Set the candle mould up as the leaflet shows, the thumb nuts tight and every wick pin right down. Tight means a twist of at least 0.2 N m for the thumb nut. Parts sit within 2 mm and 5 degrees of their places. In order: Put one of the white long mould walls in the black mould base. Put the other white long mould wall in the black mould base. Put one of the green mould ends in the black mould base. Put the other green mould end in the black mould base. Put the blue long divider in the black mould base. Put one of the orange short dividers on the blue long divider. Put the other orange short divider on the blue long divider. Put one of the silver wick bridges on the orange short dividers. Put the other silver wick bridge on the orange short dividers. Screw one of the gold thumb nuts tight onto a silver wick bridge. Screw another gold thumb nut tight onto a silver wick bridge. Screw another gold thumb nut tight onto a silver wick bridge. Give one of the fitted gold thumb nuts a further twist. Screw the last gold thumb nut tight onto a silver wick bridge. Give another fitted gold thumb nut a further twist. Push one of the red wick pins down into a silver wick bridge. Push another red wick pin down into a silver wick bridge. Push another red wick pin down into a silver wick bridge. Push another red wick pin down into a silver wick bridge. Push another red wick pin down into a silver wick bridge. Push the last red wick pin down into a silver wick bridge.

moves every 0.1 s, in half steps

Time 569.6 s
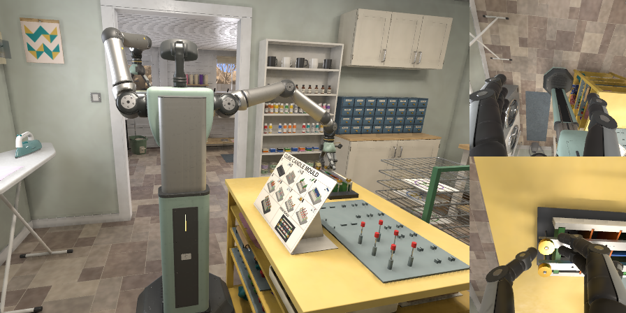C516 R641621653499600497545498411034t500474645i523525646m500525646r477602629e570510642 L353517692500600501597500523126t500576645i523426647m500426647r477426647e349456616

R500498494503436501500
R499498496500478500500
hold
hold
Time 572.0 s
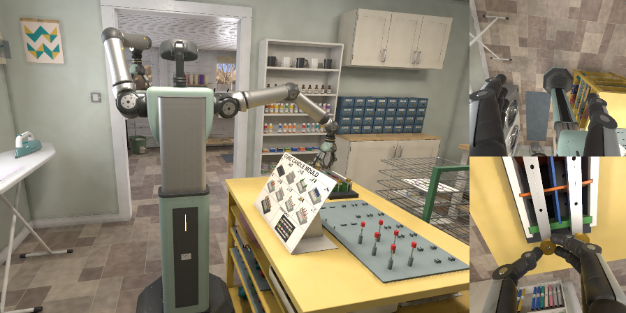C516 R642621656497600499400497500017t500483644i523513645m500518646r477584643e574514632 L353517692500600501597500523126t500576645i523426647m500426647r477426647e349456616

R507498495497612499500t500509497i500496498m500490497
R507498495499610498500
R506498494499612498500
R504498492499610498500
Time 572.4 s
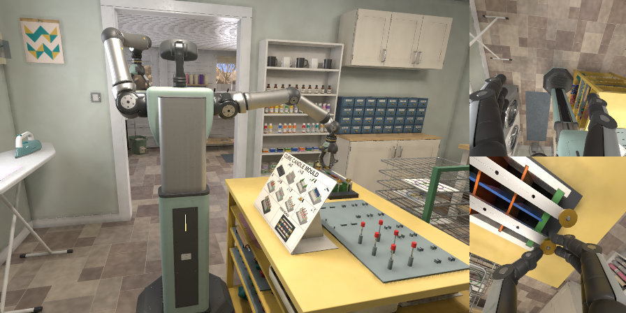C516 R644621656497600501433497574017t500483644i523514645m500518646r477584643e575519630 L353517692500600501597500523126t500576645i523426647m500426647r477426647e349456616

R504498492499610498500
R503498490499610498500
R501498491499610498500
R501498491499612498500
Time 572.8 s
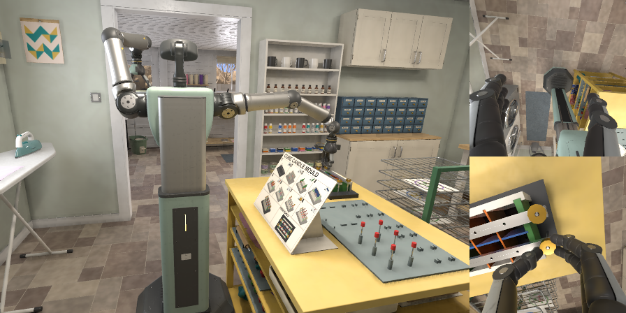C516 R644621654498600501509499600017t500483645i523513645m500517646r477584643e576523627 L353517692500600501597500523126t500576645i523426647m500426647r477426647e349456616

R499498492499610498500
R497498492499610498500
R497498492499614498500
R495498493499612498500
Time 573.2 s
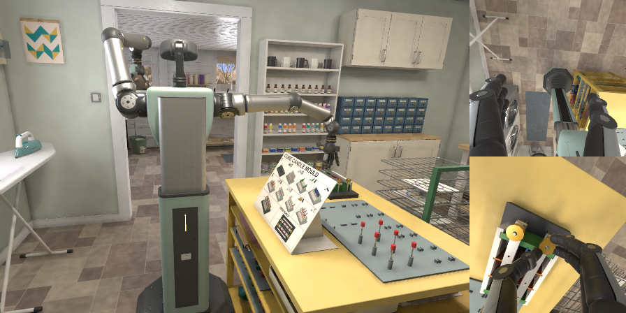C516 R643621653499600501580500560016t500482645i523513644m500516646r477584643e577526625 L353517692500600501597500523126t500576645i523426647m500426647r477426647e349456616

R494498496499612498500
R494496496499604498500
R497498497499566498500
hold
